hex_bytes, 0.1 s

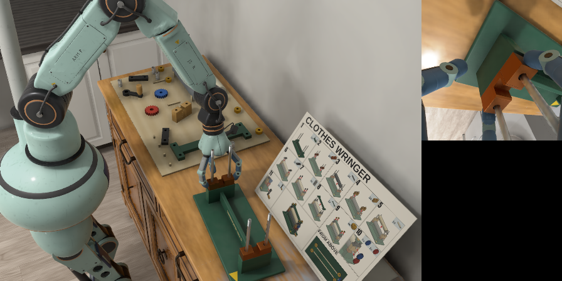R 26 975 929, 9 97 -24, 33 -25 -91, 75, tips 0 -39 145, 45 21 146, -44 20 146. Base. Camera 1061, 0 67 74, 100 -1 0

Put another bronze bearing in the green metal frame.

8008008008008008009328007CB80883580880C7CB80B80E800800800
